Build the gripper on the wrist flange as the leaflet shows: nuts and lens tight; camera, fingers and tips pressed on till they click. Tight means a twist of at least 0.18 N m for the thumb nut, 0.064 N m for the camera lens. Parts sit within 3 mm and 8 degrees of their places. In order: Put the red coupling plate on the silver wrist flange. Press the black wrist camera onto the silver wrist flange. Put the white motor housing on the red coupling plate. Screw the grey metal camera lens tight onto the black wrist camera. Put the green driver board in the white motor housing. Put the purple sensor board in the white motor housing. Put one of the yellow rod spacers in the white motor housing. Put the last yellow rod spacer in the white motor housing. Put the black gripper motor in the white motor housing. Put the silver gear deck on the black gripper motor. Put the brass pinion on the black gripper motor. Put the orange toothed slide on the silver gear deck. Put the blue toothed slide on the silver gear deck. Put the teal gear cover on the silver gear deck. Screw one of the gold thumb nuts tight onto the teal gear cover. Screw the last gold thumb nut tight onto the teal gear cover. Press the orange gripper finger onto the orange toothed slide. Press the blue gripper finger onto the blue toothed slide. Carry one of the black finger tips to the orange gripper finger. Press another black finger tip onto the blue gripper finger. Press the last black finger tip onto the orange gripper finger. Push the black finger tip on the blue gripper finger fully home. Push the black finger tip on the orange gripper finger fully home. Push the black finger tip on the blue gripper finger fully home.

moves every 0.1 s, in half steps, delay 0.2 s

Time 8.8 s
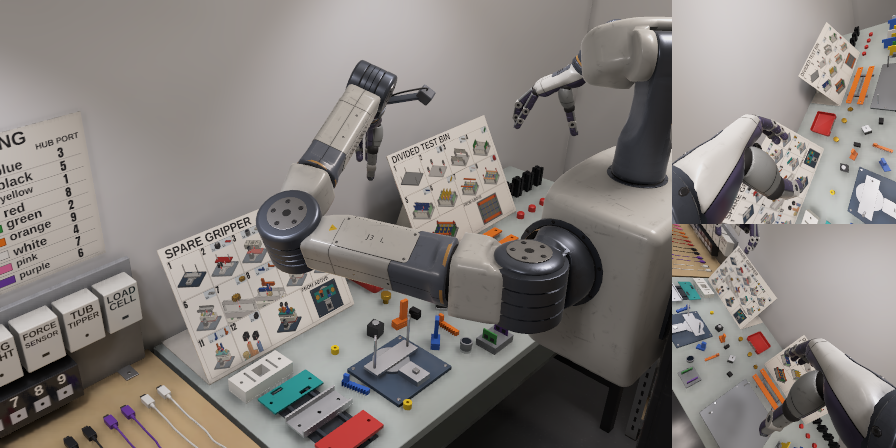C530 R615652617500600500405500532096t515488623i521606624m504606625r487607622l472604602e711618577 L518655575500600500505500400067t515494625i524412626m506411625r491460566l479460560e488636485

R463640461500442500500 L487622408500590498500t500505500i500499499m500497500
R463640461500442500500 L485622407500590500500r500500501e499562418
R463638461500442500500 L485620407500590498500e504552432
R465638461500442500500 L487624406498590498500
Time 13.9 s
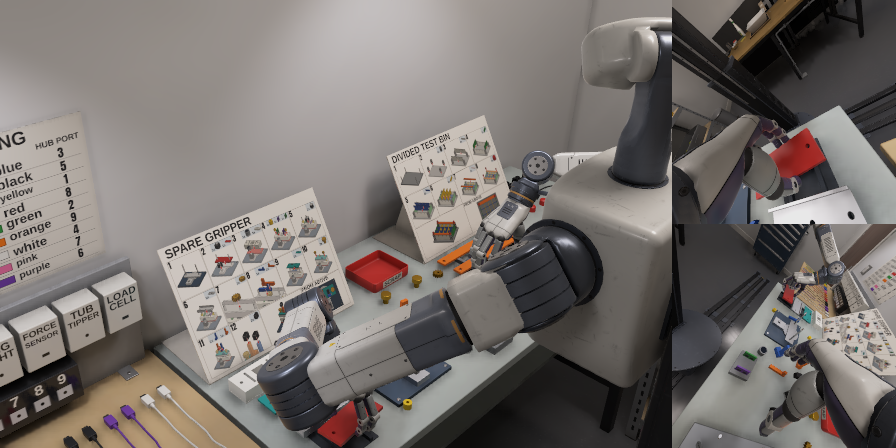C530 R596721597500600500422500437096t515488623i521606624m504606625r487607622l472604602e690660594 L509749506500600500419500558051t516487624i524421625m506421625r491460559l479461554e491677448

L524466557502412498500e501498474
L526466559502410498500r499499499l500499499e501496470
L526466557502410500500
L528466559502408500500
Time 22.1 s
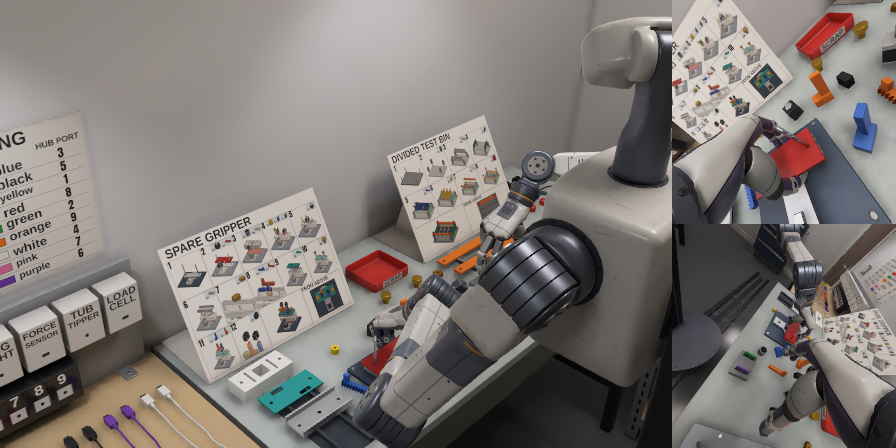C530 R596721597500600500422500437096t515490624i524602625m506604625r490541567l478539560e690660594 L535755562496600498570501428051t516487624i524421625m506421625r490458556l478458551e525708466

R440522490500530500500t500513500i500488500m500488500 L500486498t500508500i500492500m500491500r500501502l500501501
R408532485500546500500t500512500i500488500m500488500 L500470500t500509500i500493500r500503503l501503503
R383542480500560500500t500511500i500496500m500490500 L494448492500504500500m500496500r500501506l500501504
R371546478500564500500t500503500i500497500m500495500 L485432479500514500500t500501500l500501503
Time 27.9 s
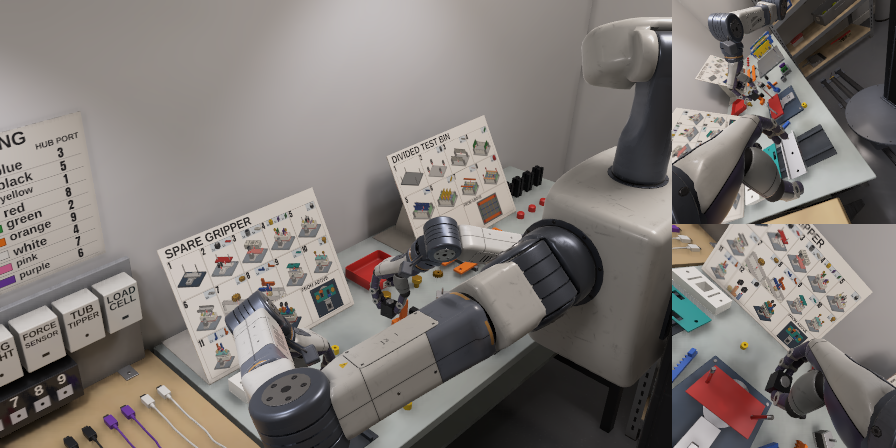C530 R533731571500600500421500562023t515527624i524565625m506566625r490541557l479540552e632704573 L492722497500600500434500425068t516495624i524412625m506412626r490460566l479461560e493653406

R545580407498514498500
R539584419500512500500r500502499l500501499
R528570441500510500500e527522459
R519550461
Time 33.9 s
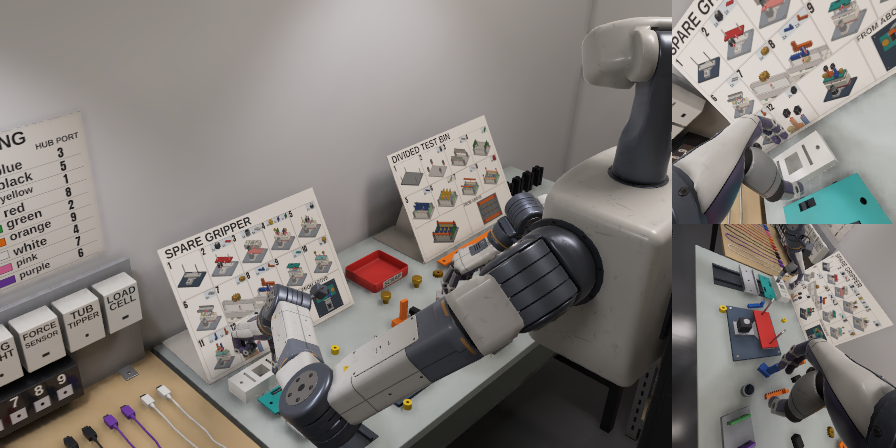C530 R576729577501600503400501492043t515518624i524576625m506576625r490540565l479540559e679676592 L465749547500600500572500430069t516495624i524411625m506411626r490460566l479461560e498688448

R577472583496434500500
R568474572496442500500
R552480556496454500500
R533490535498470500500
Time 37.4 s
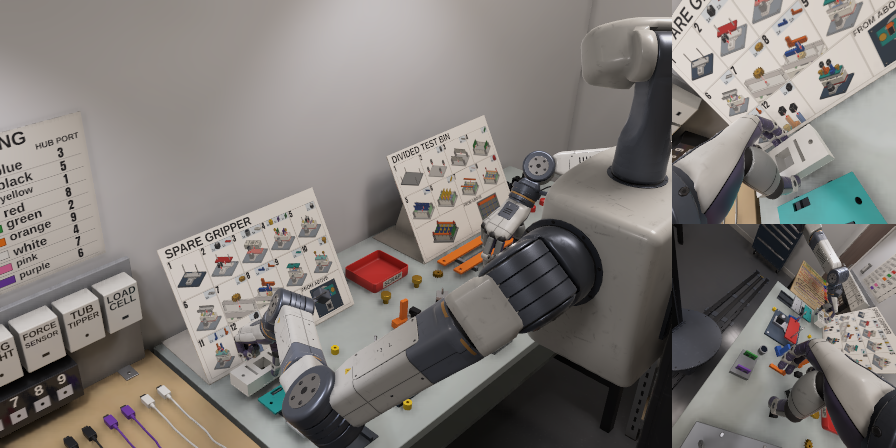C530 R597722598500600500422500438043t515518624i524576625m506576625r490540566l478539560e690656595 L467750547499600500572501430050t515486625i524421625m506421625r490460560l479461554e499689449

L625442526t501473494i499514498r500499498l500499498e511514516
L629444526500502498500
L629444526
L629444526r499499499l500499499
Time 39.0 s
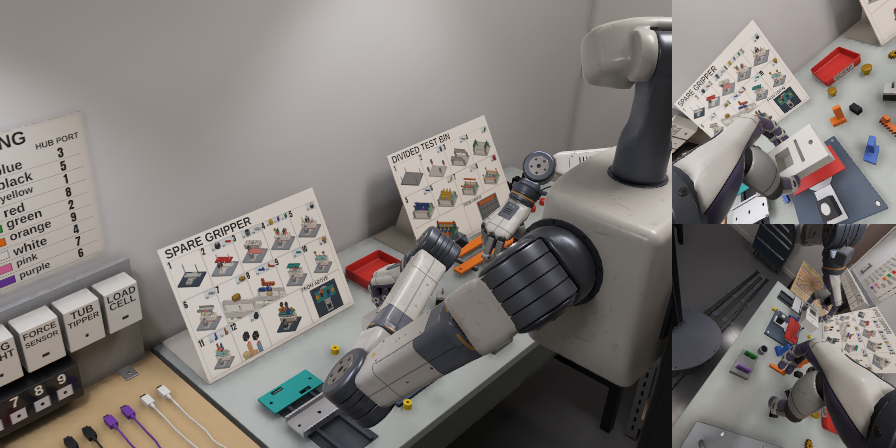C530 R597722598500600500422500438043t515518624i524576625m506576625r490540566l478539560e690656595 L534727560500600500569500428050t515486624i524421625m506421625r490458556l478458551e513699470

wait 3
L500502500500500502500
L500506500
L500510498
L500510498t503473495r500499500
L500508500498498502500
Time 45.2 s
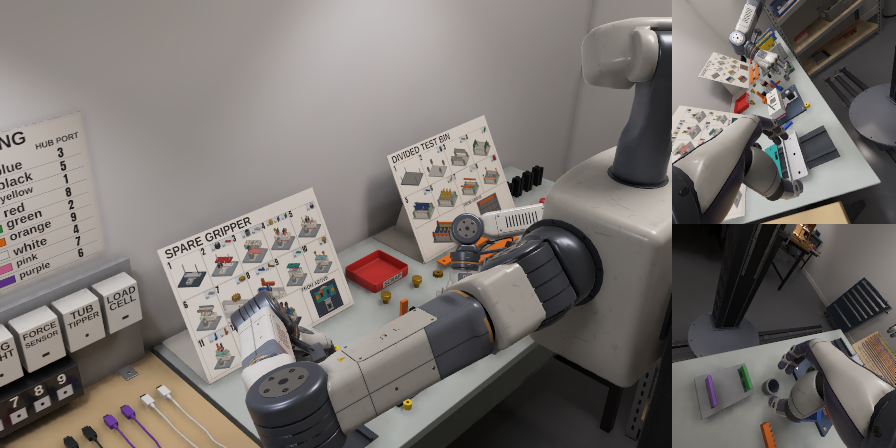C530 R575750572500600500489500401042t515518624i524576625m506576625r490540566l478539560e653684595 L492722498499600500436500424065t515493625i524413626m507414626r490460566l479461559e492650406

hold
R500510500
R500522502
R500532500
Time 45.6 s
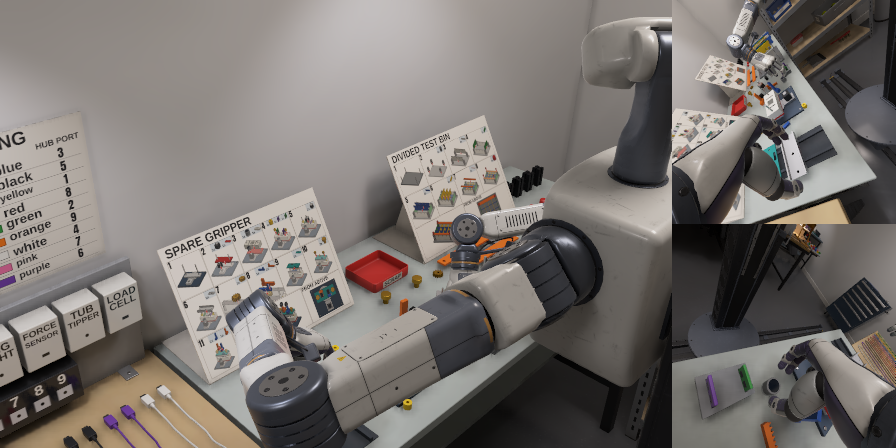C530 R575750572500600500489500401042t515518624i524576625m506576625r490540566l478539560e653684595 L492721498500600500434500425065t515493625i524413626m507414626r490460566l479461559e492650406

R500532500
R500524500
R500516500e496498500
Re498496502
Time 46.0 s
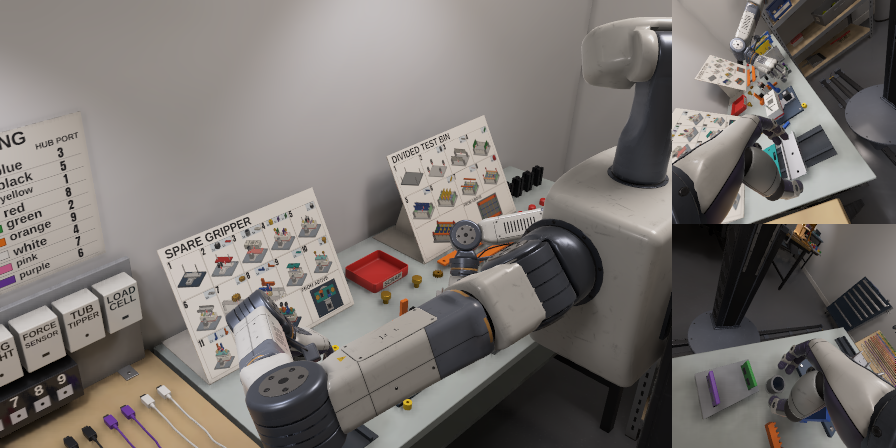C530 R575755572500600500489500401042t515518624i524576625m506576625r490540566l478539560e652685593 L492722497500600500434500425065t515493625i524413626m507414626r490460566l479461559e492650406

hold
hold
hold
Rt500504500i500495500m500495500
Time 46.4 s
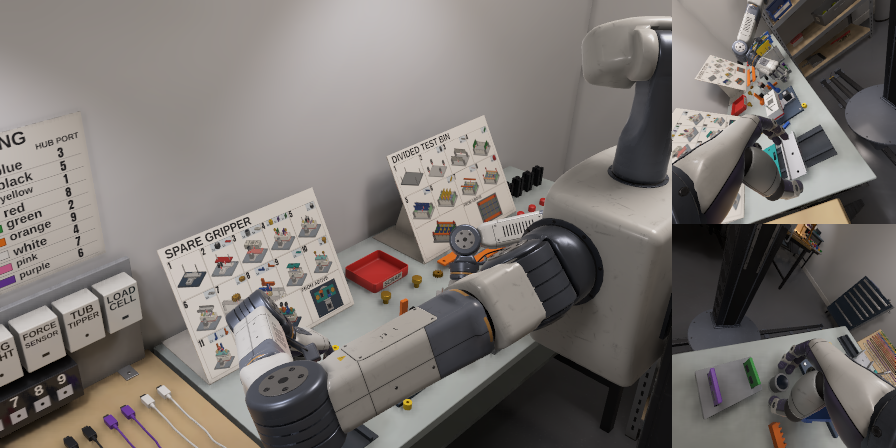C530 R575757572500600500489500401042t515518624i524576625m506576625r490540566l478539560e651685593 L492722498500600500434500425065t515493625i524413626m507414626r490460566l479461559e492650406

hold
Rt500504500i500495500m500495500
Rt500504500i500495500m500495500
Ri500495500m500495500
Rt500504500i500495500m500495500
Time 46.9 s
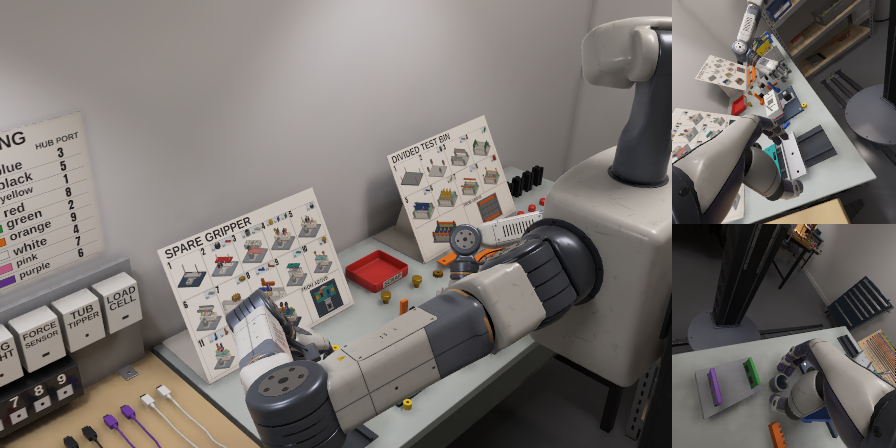C530 R575757572500600500489500401034t515522624i524571625m506571625r490540566l478539560e651685593 L492722497500600500434500425065t515493625i524413626m507414626r490460566l479461559e492650406

Rt500504500i500495500m500495500
Rt500504500i500495500m500495500
Rt500499500i500495500m500495500
Rt500506499i500497499m500498499r500500499l500500499
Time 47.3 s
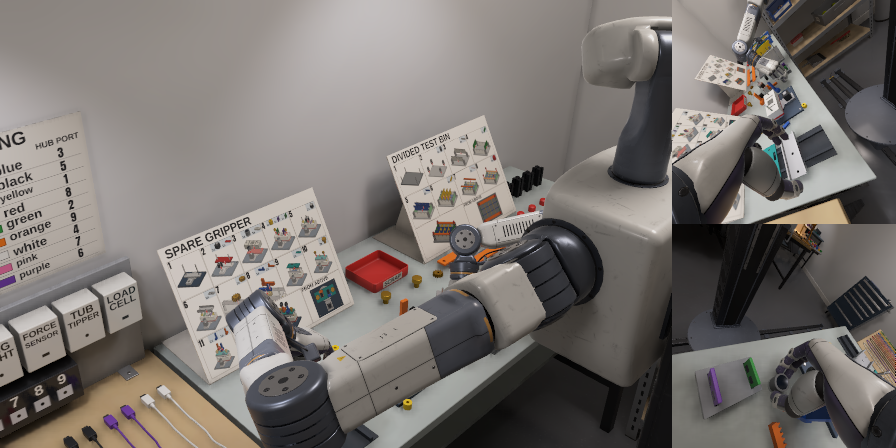C530 R575757572500600500489500401025t515526624i524565626m506565625r490540566l478539560e651685593 L492722497500600500434500425065t515493625i524413626m507414626r490460566l479461559e492650406

Rt501514496i499495498m500496497r500500497l501500497
Rt502522494i499494497m500494496
R500498500t502519495r500500497l501501497
R500486500i498491497m499491497r500500497l501501497
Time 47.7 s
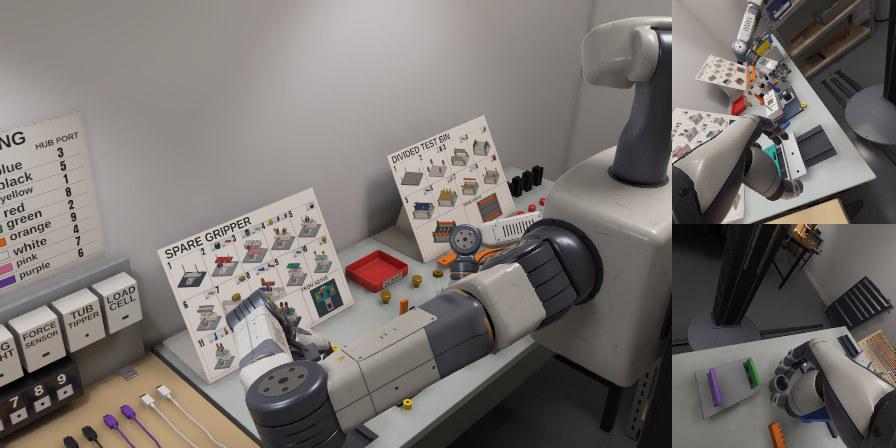C530 R575757572500600500489500401022t515526624i524563625m506563625r490540565l478539559e651685593 L492722497500600500434500425065t515493625i524413626m507414626r490460566l479461559e492650406

R498472498500498500500
R490456492500486500500r500500497l500500498
R477450481500472500500r500500497l500500498
R457450465500450500500
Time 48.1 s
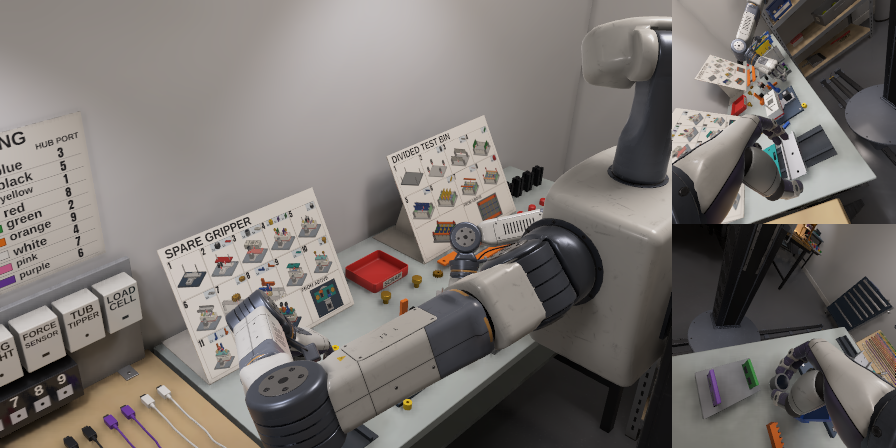C530 R575755572500600500489500401021t516528624i523564625m506563625r490540561l479540555e651685594 L492722497500600500434500425065t515493625i524413626m507414626r490460566l479461559e492650406

R442456450500434500500t501518495r500501497l500501498 L498502500
R432464442500422500500
R430470440500420498500
R430474440500418498500r499501499l500501499
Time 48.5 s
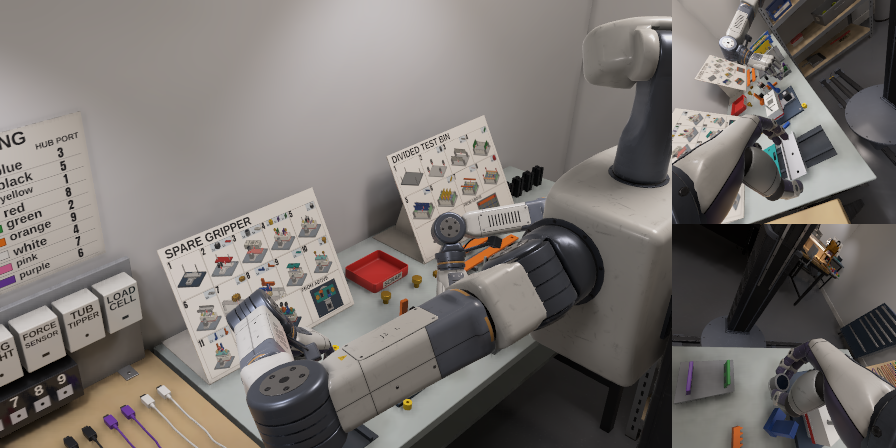C530 R569746566500600500517500402021t516528624i523564625m506563625r490540558l479540553e639683595 L492722498500600500434500425065t515493625i524413626m507414626r490460566l479461559e492650406

R432476440500418500500e361474457
R436482444500422500500e369458458
R442488450500430500500r500502499e381448458
R455498463500448500500e409456463
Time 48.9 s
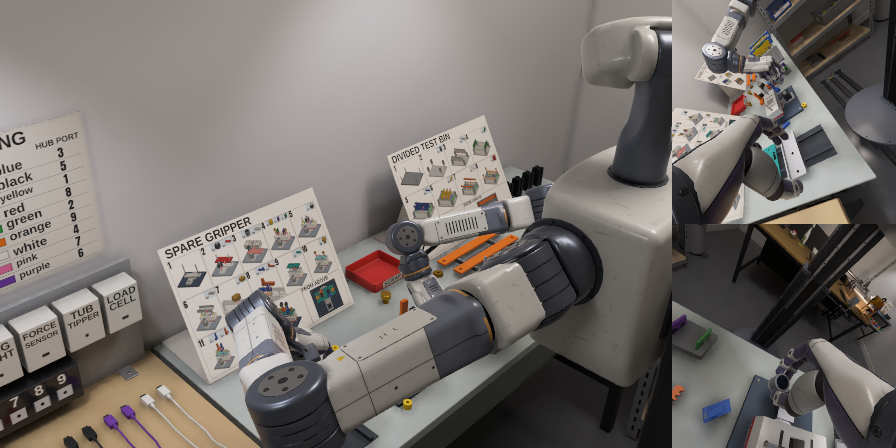C530 R555741555500600499565499424021t516528624i523564625m506563625r490541557l478541551e613681589 L492722498500600500434500425065t515493625i524413626m507414626r490460566l479461559e492650406

R469506475500466500500e441472470
R486510488500482500500
R496508496
hold
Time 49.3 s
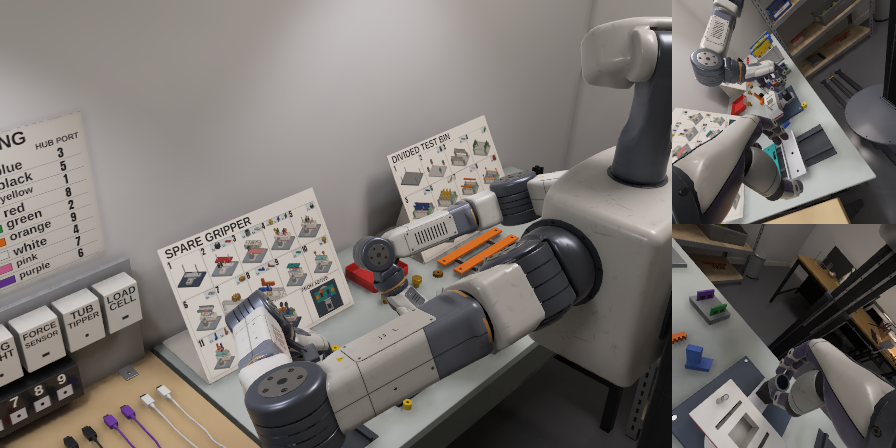C530 R546740547501600500589499454021t516528624i523564625m506563625r490543556l478542551e595673582 L492722497500600500434500425065t515493625i524413626m507414626r490460566l479461559e492650406

hold
hold
Rt500518495
hold
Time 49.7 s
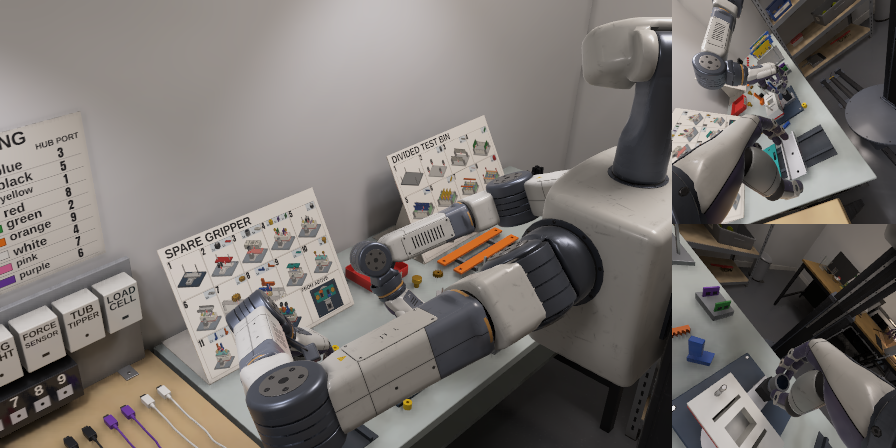C530 R546741547501600500590499457021t516528624i523564625m506563625r490543556l478542551e594673581 L492722498500600500434500425065t515493625i524413626m507414626r490460566l479461559e492650406

hold
hold
R498504500
R498508498
R498510498
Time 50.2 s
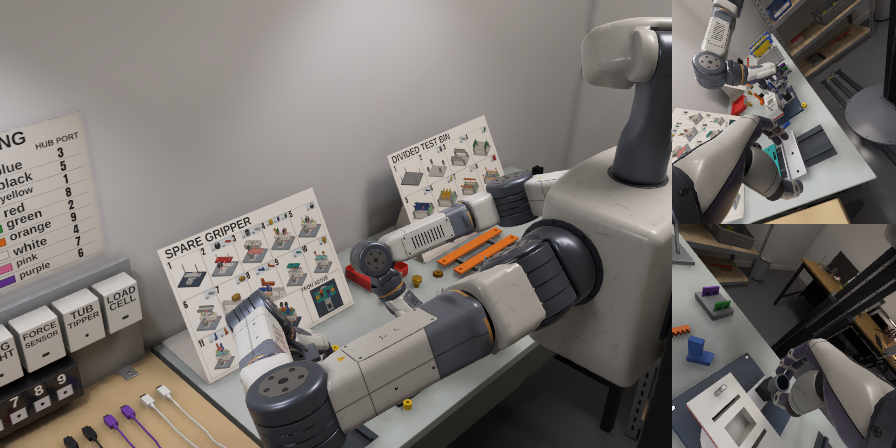C530 R546741547501600500590499456021t515528624i523563625m506563625r490543556l478542551e594673581 L492722498500600500434500425065t515493625i524413626m507414626r490460566l479461559e492650406

R500508500
R500508500
R500506500500508502500
R500504500502546502500
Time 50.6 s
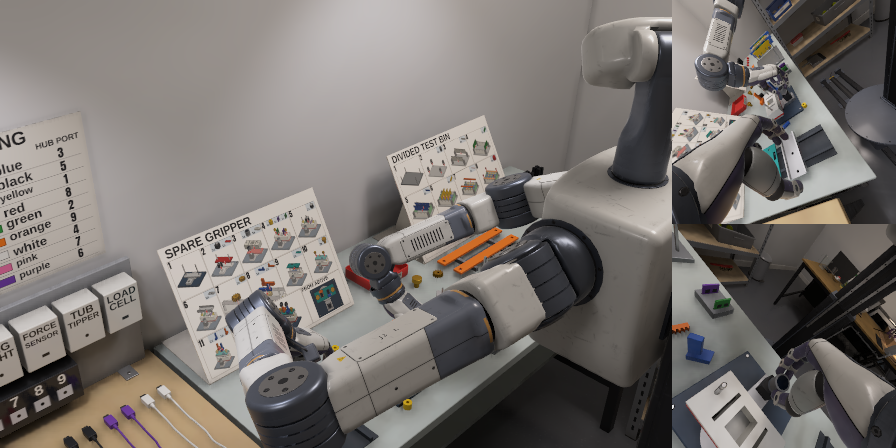C530 R545742546501600500590499456021t515528624i523563625m506563625r490543556l478542551e593674580 L492722497500600500434500425065t515493625i524413626m507414626r490460566l479461559e492650406

R500502500500590502500
R500500500500618500500e583528545
R500500500498626500500
R500502498500626500500
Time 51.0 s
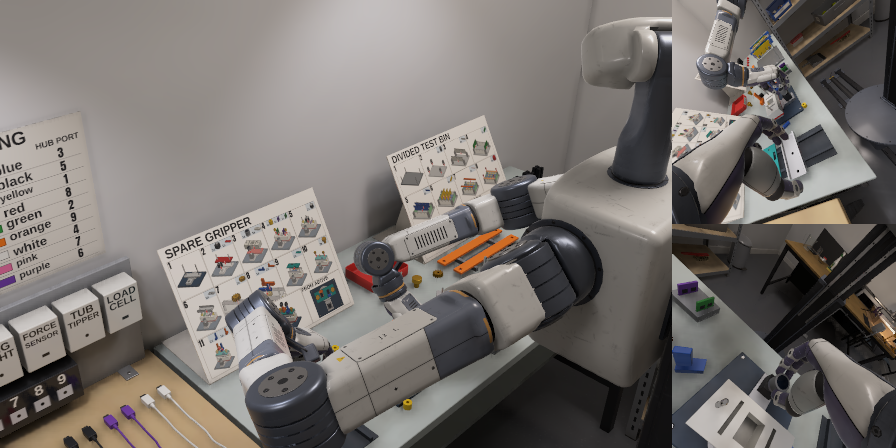C530 R545743547500600501575501434021t515528624i523563625m506563625r490543556l478542551e598676582 L492722497500600500434500425065t515493625i524413626m507414626r490460566l479461559e492650406

R500502500500626500500e613526540
R500502500500628500500
R500502500500626502500
R500502498500624502500e606540497
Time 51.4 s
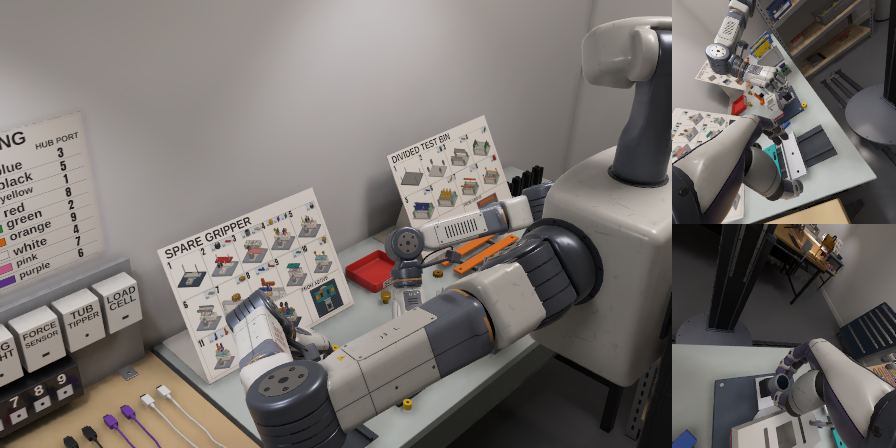C530 R545743547501600501503501400021t515528624i523563625m506563625r490543556l478542551e618682590 L492722498500600500434500425065t515493625i524413626m507414626r490460566l479461559e492650406

R498500498498618502500e599572459
R498496500498582502500
R500494500500540502500e533536471
R498494500
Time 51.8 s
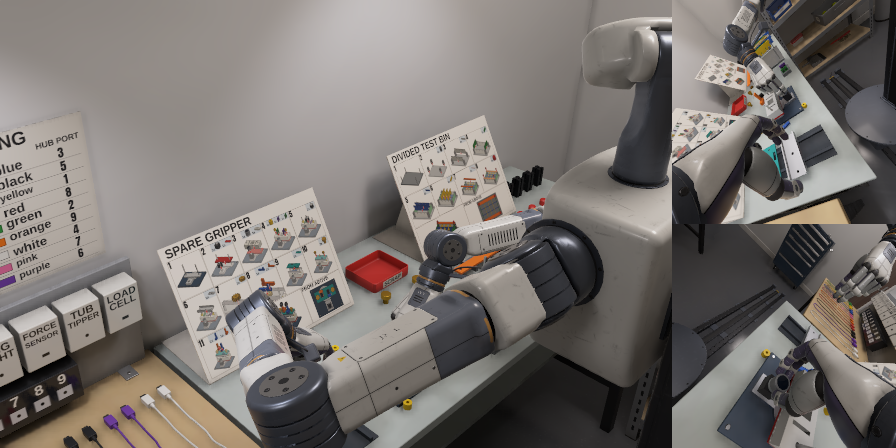C530 R545743546501600500430500429021t514528624i523563625m506563625r490543556l478542551e637689590 L492722498500600500434500425065t515493625i524413626m507414626r490460566l479461559e492651406

hold
hold
R500494500
hold
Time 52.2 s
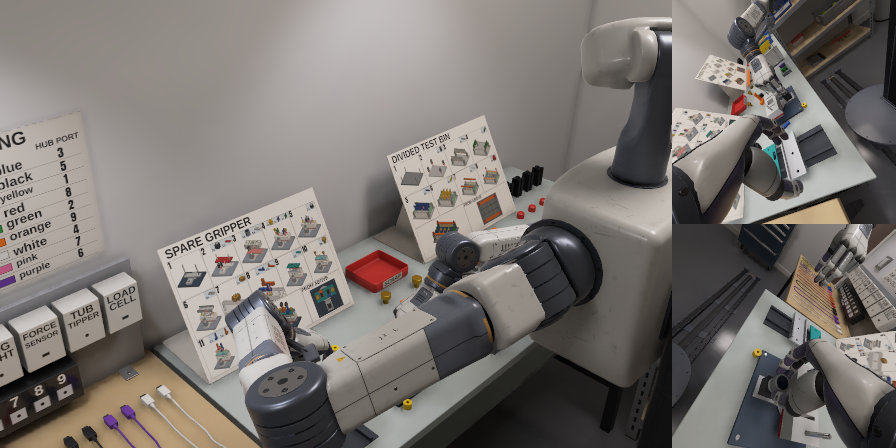C530 R545743546500600500418500442021t514528624i523563625m506563625r490543556l478542551e642694587 L492722498500600500434500425065t515493625i524413626m507414626r490460566l479461559e492651406

R500496500t501510497i500495499m500495498
R500498500t500501500i500499500m500499500
R496500498498500502500t500498500i500502500m500502500
R488498492494500510500t500496500i499504500m500504500
R485498483492500512500t500492500i500510500m500510500r500499502l500499501
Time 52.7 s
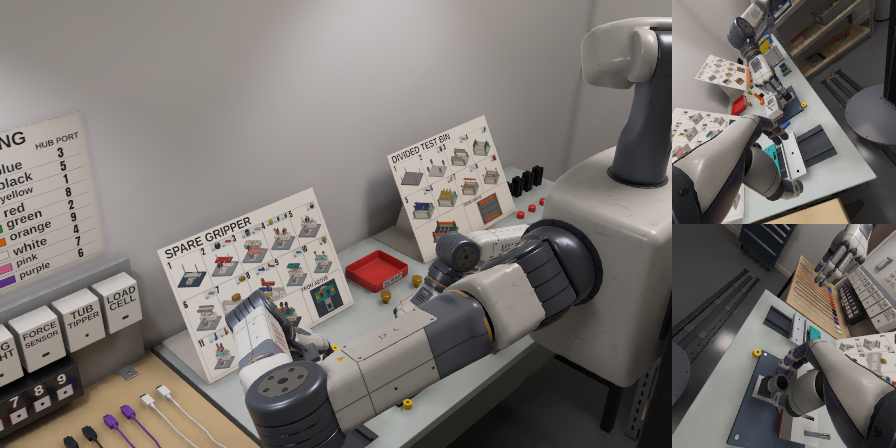C530 R545743546500600500418499442023t514526625i524564625m506564626r490543556l478542551e642693587 L492722498500600500434500425065t515493625i524413626m507414626r490460566l479461559e492650406

R491498476494500510500t500494499r500498504
R495500470r500497505l501498505
R491502466t502503499m501502500r500499506l501499504
R481502471t502507499
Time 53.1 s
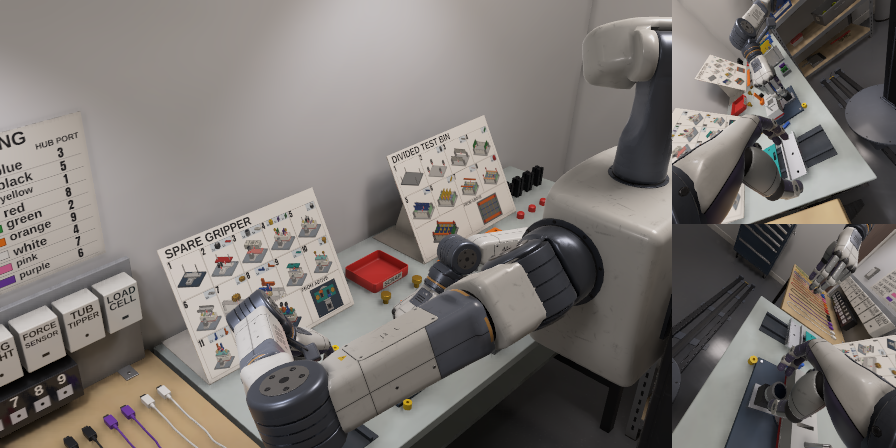C530 R543742544493600496419492443045t513513625i524573625m506573626r490542558l478541552e642695586 L492722498500600500434500425065t515493625i524413626m507414626r490460566l479461559e492650406

R469502483t501510499r500501503l500500502
R464502499t498512499r500500502
R467502517t496510500r500500502l500500502
R479502531t492507500
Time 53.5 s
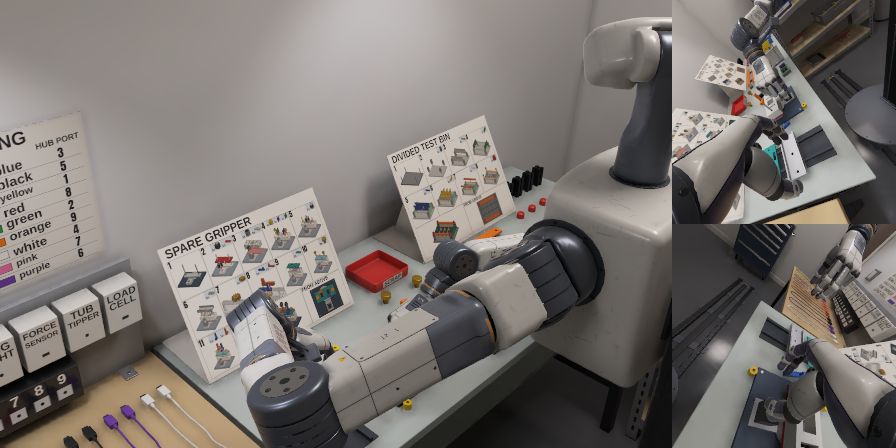C530 R539742539493600495418492443044t521515624i524574625m507574626r490541564l479540557e639697583 L492722497500600500434500425065t515493625i524413626m507414626r490460566l479461559e492651406

R497504540t492501500r500499501l500500502
R513504536t494497501r500499501
R525504527t496494501
R534506513t498491502
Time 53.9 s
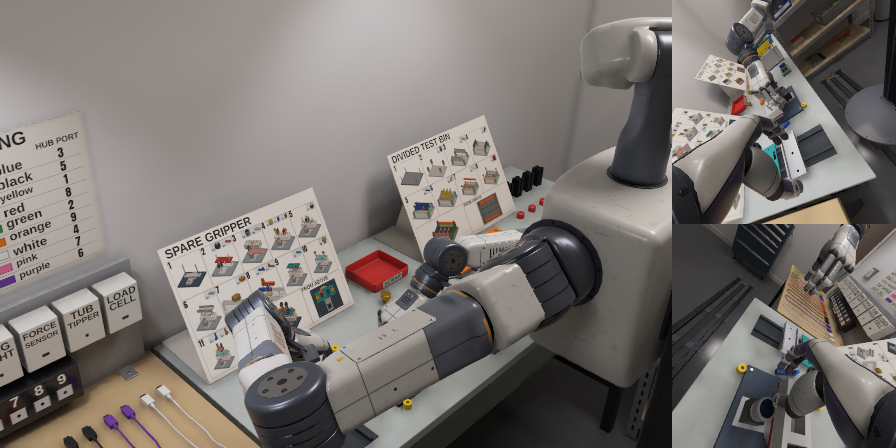C530 R536742543493600495419492443031t514528623i524574625m507574626r490540565l478539559e636696584 L492722497500600500434500425065t515493625i524413626m507414626r490460566l479461559e492650406

R536506497500500498500t501491501
R533504485t504491501
R523504473t507494501
R509504466t509499501
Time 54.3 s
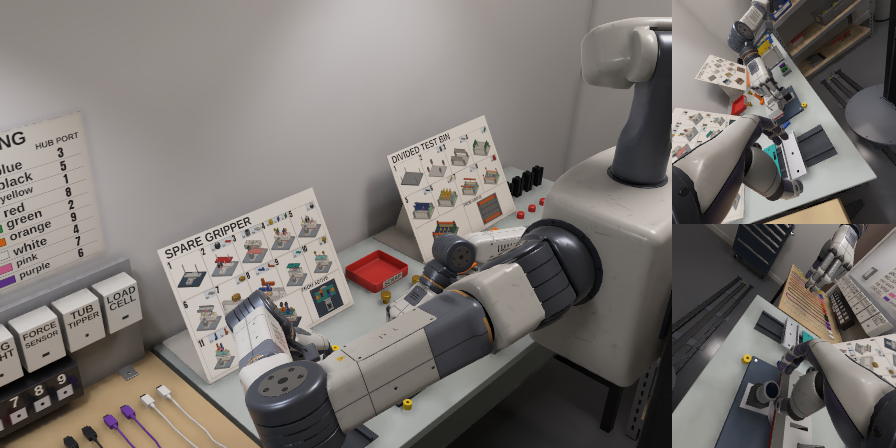C530 R541742546493600496419492443040t507519624i524574625m507574626r490540566l478539559e641694586 L492722498500600500434500425065t515493625i524413626m507414626r490460566l479461559e492650406

R495504466t508503500
R481502471t506507500
R471502483t502509499
R466502499t499510499
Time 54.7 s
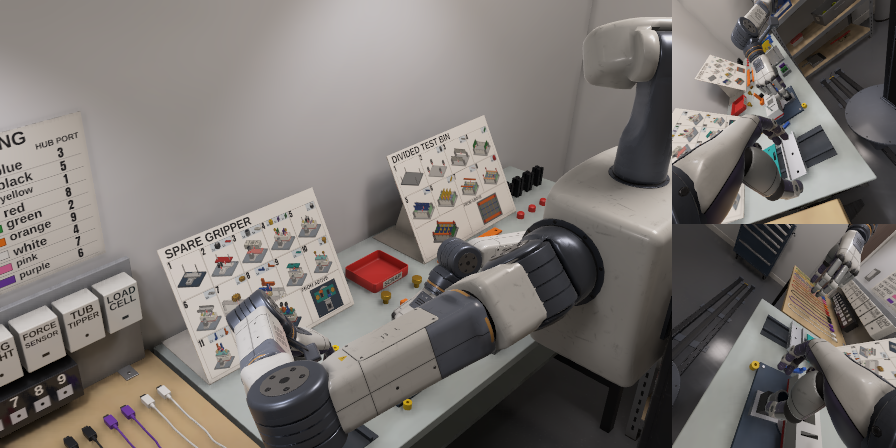C530 R542742541493600495419492443048t517511625i524574625m507574626r490540566l478539559e641696584 L492722498500600500434500425065t515493625i524413626m507414626r490460566l479461559e492650406

R467502517t496508499
R479502531t493506499
R495502538t492501500
R513504536t492497501
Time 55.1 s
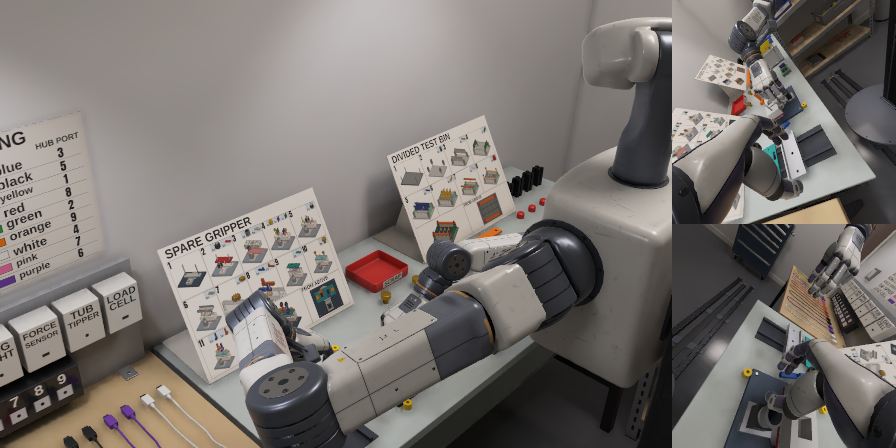C530 R536742540493600495418492443036t522524624i524574625m507574626r490540566l478539559e636697583 L492722497500600500434500425065t515493625i524413626m507414626r490460566l479461559e492651406

R527506529t494493501
R536506515t497491501
R538506497t500490501
R533504485t503491501
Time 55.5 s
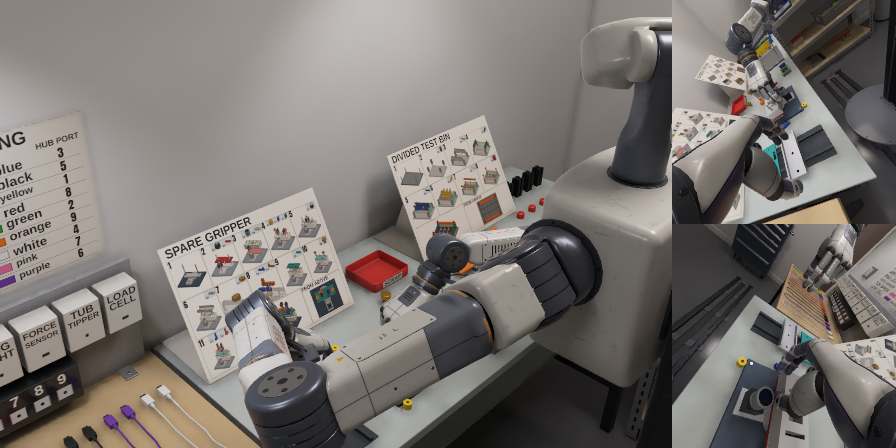C530 R538742546493600495419492443033t511526623i524574625m507574626r490540566l478539559e638695585 L492722498500600500434500425065t515493625i524413626m507414626r490460566l479461559e492650406

R523504473t506494501
R509504466t507498501
R493504466t507502501
R479502471t505506500
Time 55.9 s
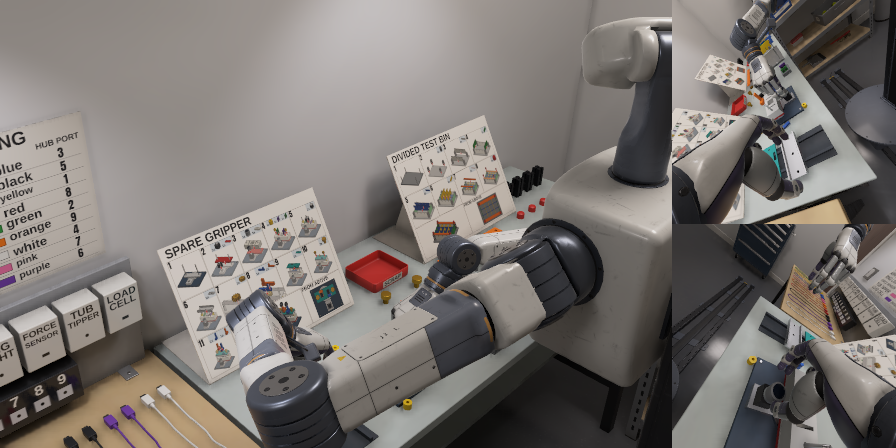C530 R543743544493600496419492443047t511513624i524574625m507574626r490540566l478539559e642695585 L492722498500600500434500425065t515493625i524413626m507414626r490460566l479461559e492651406

R469504483t503509500
R464502497t499511500
R467502517t496510499
R477502531t493507499
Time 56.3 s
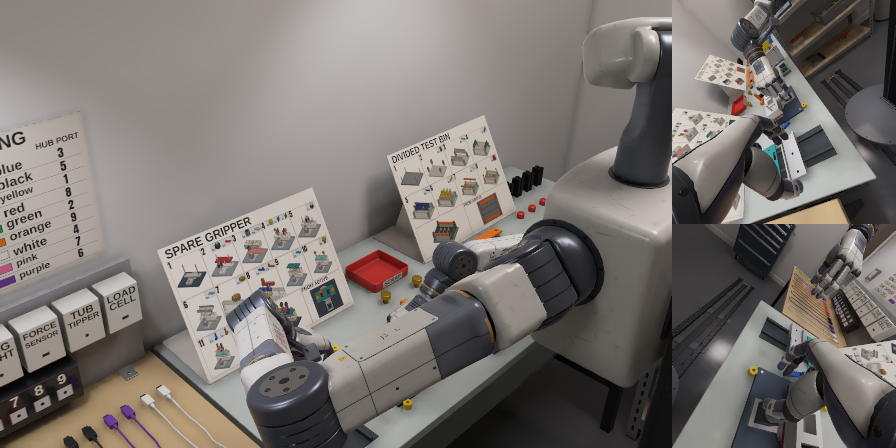C530 R539743539494600495418492443045t522514625i524574625m507574626r490540566l478539559e639697583 L492722497500600500434500425065t515493625i524413626m507414626r490460566l479461559e492650406

R495504542t492502499
R513504538t492498500
R529506531t494495501
R538506515t497492501
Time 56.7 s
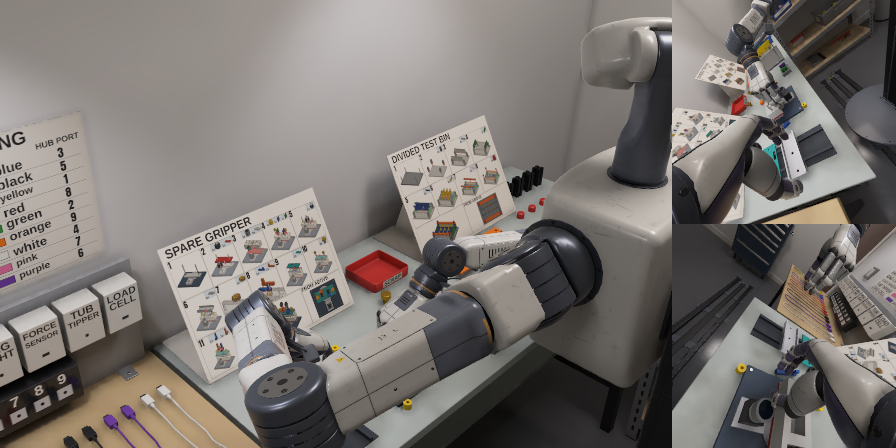C530 R535742544493600495418492443032t516527623i524574625m507574626r490540566l478539559e635696583 L492722497500600500434500425065t515493625i524413626m507414626r490460566l479461559e492650406

R540504499t500492501
R534502491502500496500t503493501
R528504495506500490500t505496501
R518506503508500486500t505498501
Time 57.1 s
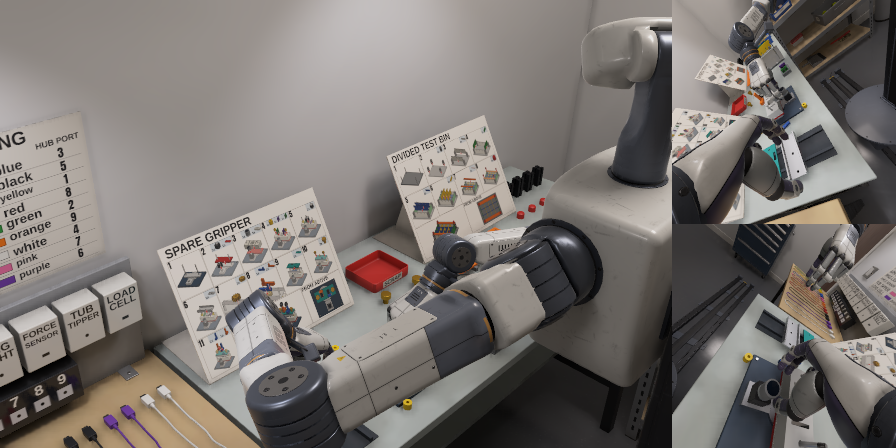C530 R542743546493600496419492443040t509519624i524574625m507574626r490540566l478539559e641695586 L492722498500600500434500425065t515493625i524413626m507414626r490460566l479461559e492651406

Rt503501500
Rt502502500
Rt501503500
Rt500502500
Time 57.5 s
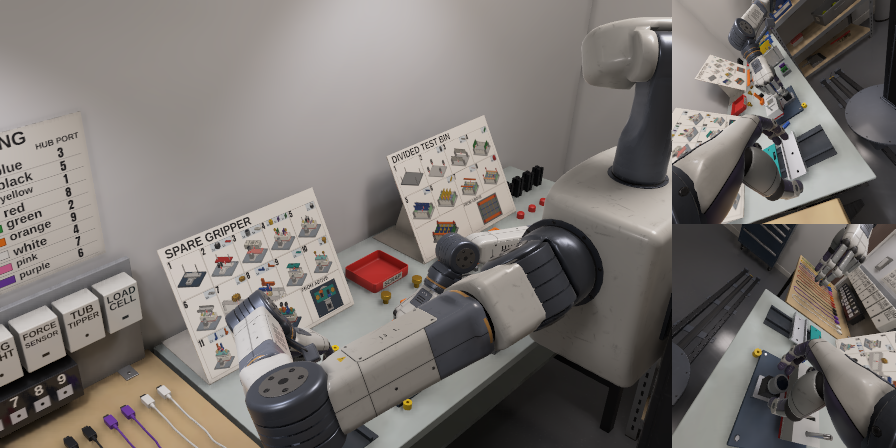C530 R545744546500600499418500442042t515517625i524574625m507574626r490540566l478539559e642694586 L492722497500600500434500425065t515493625i524413626m507414626r490460566l479461559e492650406

Rt500505500i500495500m500494500
Rt500506500
Rt500506500i500495500m500494500
Rt500506500i500495500m500494500
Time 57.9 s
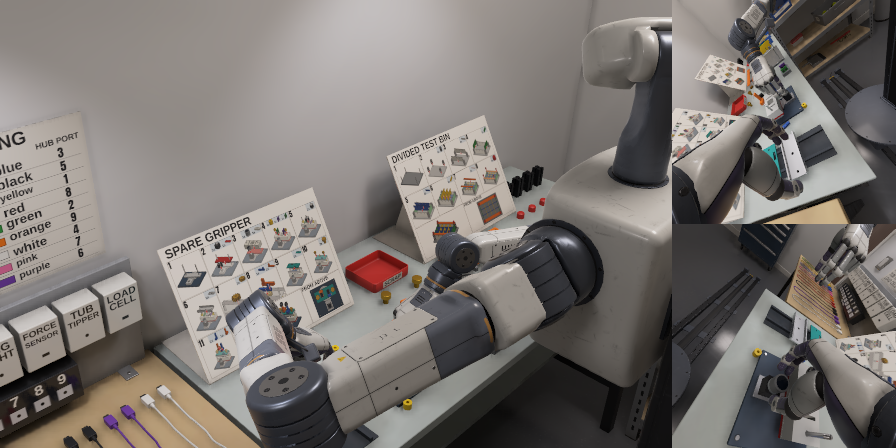C530 R545744546500600499418500442036t515521625i524572625m507571626r490540566l478539559e642694586 L492722497500600500434500425065t515493625i524413626m507414626r490460566l479461559e492650406

Rt500505500i500495500m500494500
Rt500501500i500495500m500494500
R500500500i500495500
Rt500500499i500495500m500499499
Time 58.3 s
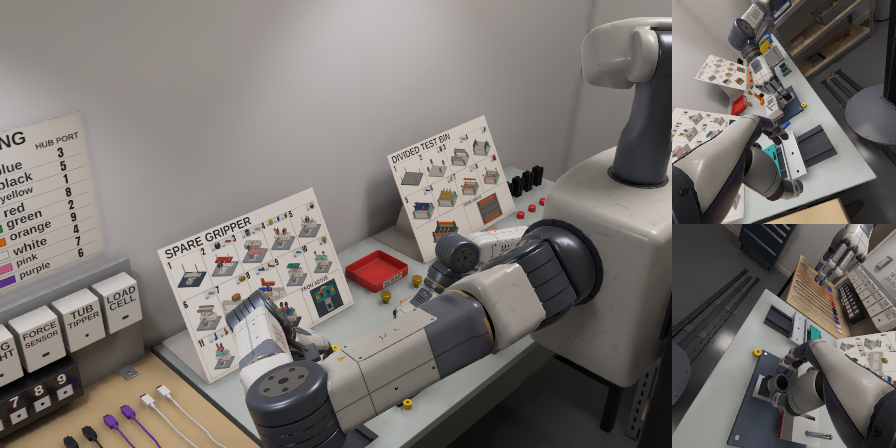C530 R545744547500600499418500442024t515526625i524565625m507564626r490540566l478539559e641694586 L492722498500600500434500425065t515493625i524413626m507414626r490460566l479461559e492650406

Rt500508498i500498499m500496498
Rt501514496i499497498m499494497r500501498l501500498
Rt501515497r500500497
Rt501513497i499496499l501501497
